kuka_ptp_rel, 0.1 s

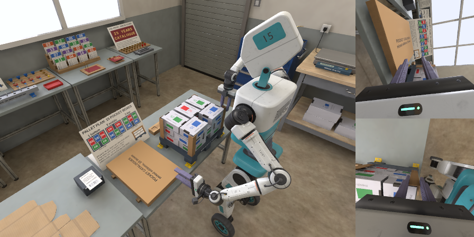R joints 127 23 -122 127 -69 59 173, 318 -86 251, 0 0 -100, -100 -9 0, 35. L joints -65 3 46 109 -29 44 -27, 200 490 155, 98 6 -18, 18 1 98, 46. Torso joints 384. Base. Camera -297 962 1122, 56 -53 -64, -69 -72 0

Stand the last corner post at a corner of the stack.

R: PTP_REL {A1 0.12, A2 -0.36, A3 -0.61, A4 0.06, A5 -0.13, A6 -0.70, A7 0.06}
R: GRIP(33.0)
